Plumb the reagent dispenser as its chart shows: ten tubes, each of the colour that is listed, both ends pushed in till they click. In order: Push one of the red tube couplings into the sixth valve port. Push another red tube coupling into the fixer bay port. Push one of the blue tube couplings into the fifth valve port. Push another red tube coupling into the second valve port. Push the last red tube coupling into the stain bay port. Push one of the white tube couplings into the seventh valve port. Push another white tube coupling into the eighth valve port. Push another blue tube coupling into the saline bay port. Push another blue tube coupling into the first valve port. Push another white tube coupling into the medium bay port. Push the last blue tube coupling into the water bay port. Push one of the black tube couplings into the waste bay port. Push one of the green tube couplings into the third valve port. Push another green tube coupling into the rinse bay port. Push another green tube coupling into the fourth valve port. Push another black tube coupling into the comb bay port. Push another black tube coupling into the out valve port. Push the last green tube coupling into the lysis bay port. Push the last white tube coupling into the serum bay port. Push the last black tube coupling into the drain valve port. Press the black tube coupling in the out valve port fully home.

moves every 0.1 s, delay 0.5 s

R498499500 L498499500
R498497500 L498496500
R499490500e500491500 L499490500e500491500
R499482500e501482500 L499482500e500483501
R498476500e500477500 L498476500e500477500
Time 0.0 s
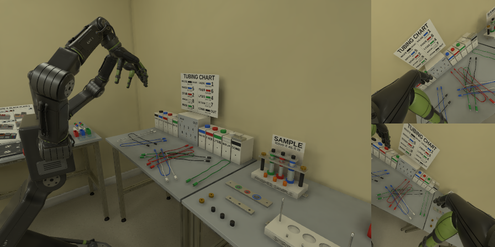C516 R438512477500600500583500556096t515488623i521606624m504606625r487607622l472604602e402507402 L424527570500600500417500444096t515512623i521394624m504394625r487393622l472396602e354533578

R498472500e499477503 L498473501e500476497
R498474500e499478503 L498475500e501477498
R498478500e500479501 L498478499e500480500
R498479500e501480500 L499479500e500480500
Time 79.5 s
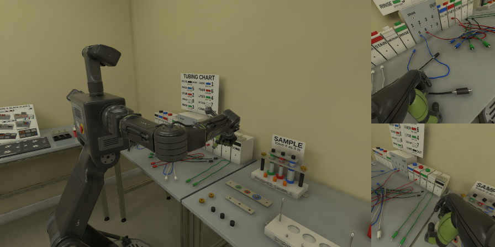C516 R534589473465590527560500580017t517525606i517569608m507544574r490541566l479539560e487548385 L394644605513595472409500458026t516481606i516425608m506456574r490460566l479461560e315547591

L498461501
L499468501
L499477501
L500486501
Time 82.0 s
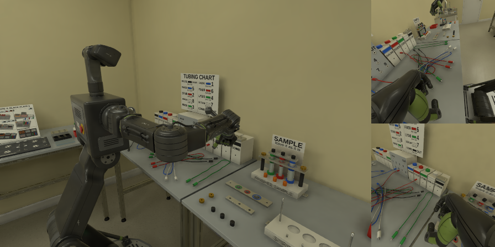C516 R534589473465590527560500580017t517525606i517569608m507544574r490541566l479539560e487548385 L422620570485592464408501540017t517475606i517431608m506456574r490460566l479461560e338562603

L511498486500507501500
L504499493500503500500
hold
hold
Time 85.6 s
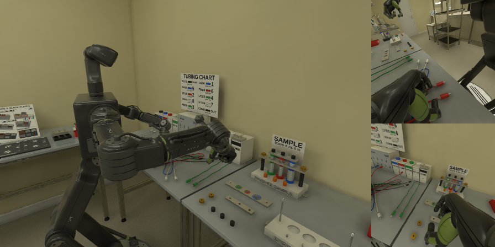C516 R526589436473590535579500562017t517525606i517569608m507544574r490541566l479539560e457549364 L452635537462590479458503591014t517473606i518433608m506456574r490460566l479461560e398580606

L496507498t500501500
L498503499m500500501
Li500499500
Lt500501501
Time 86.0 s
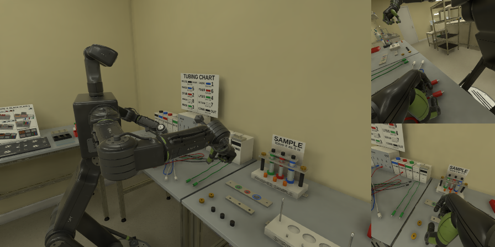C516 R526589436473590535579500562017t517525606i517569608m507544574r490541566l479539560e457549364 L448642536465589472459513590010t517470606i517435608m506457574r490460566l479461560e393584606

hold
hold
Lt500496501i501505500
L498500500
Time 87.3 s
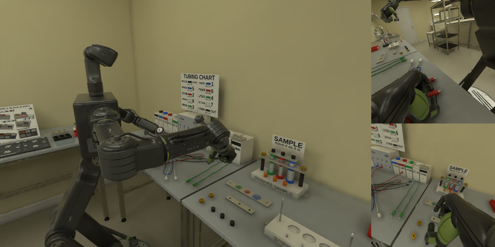C516 R526589436473590535579500562017t517525606i517569608m507544574r490541566l479539560e457549364 L447644535465589472459513590003t518467606i518441609m506457574r490460566l479461560e393584605

L499498500t500496499i500504499m500500497r500500497l500500498
Lm500500497r500500497l500500498
Li501505498m500500497l500500498
Lm500500497r500499497l500499498
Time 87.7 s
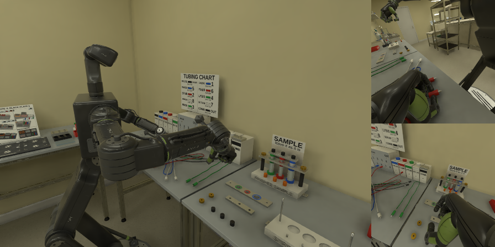C516 R526589436473590535579500562017t517525606i517569608m507544574r490541566l479539560e457549364 L447644535465589472459513590002t518466605i519443607m506457572r490460563l479461557e393584605

hold
Lm500500497l500499498
Lm500499498r499499498
hold
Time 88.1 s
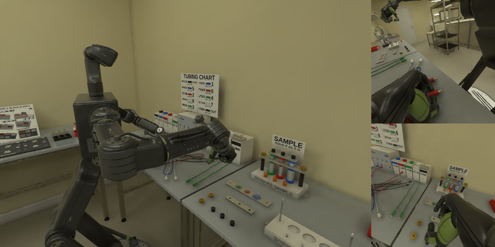C516 R526589436473590535579500562017t517525606i517569608m507544574r490541566l479539560e457549364 L447644535465589472459513590002t518466606i518442608m506457568r490460560l479460554e393584605

hold
L499490501t500494497i501506497m500499499r500498499l500499500e502493503
L500479503i501507497
L502467510500497500500t501493496i502508496
L504460516501493501500
L505465519502486502500
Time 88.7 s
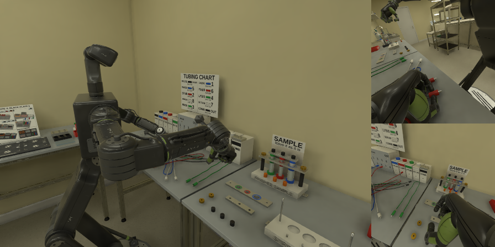C516 R526589436473590535579500562017t517525606i517569608m507544574r490541566l479539560e457549364 L447644535465589472459513590002t518466606i519443608m506456563r490459556l478459551e393584605

L505475519503479502500
L504482520503476502500i500508496
L504485520503475503500
L503488520502475503500t501493497
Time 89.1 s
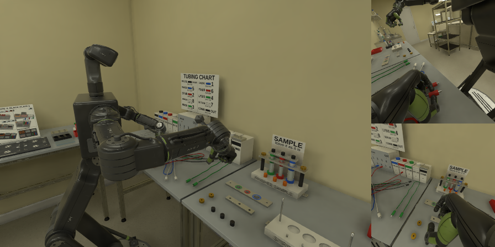C516 R526589436473590535579500562017t517525606i517569608m507544574r490541566l479539560e457549364 L448632538466590471455512588002t518466606i520443608m506455563r490457556l478458551e391578609

L504491520502475503500
L504492520502475503500
L505492520502475504500
L504493520502475504500
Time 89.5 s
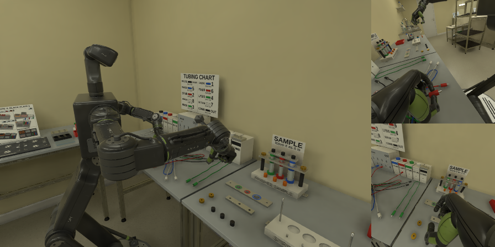C516 R526589436473590535579500562017t517525606i517569608m507544574r490541566l479539560e457549364 L451623547474590465427506568002t518466606i519443608m506455563r490457556l478458551e380569612

L504494520501475504500
L505495520500475504500
L505495520500475504500
L505495520500475504500
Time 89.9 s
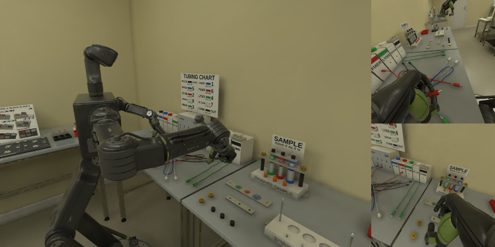C516 R526589436473590535579500562017t517525606i517569608m507544574r490541566l479539560e457549364 L454619555484590459407500537002t518466606i518443608m506455563r490457556l478458551e371563613

L504496519500474504500
L504497519500474504500
L503498519499475504500
L504498520498475504500
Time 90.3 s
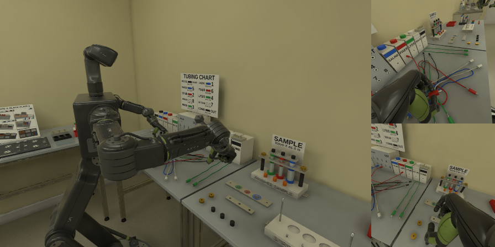C516 R526589436473590535579500562017t517525606i517569608m507544574r490541566l479539560e457549364 L457617564494590456400493500002t518466606i518443608m506455563r490457556l478458551e365559613

L504497520498474504500
L505497519498474503500e506498501
L505498518498475503500
L505498519497475503500
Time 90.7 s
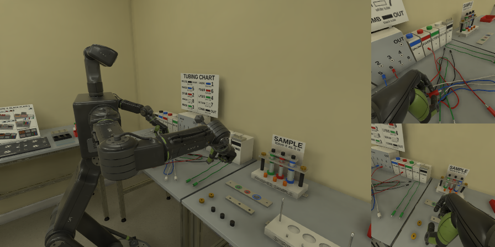C516 R526589436473590535579500562017t517525606i517569608m507544574r490541566l479539560e457549364 L459616572506589455408487463002t518466606i518443608m506455563r490457556l478458551e363558613

L504498519497475503500
L504498520497475502500
L505498519497475502500
L505499518496475502500
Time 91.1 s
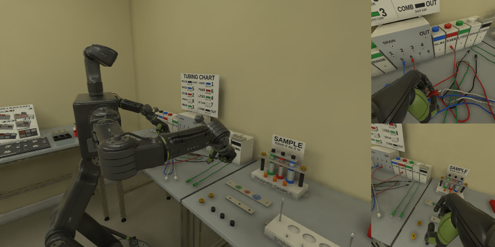C516 R526589436473590535579500562017t517525606i517569608m507544574r490541566l479539560e457549364 L462616581518588457429481432002t518466606i518443608m506455563r490457556l478458551e365557613

L506499519496475501500
L506499519496475501500
L506498518496475501500
L507499519496475500500
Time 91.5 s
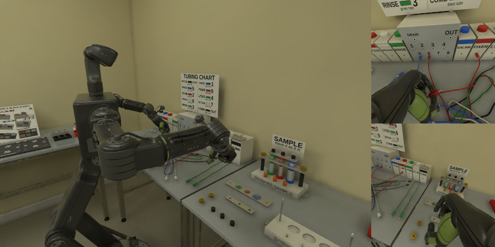C516 R526589436473590535579500562017t517525606i517569608m507544574r490541566l479539560e457549364 L465615590530587461460475412002t518466606i518443608m506455563r490457556l478458551e368560614

L508500520496475499500
L508501520496475499500
L508501520497475499500e519504499
L509502520497475499500
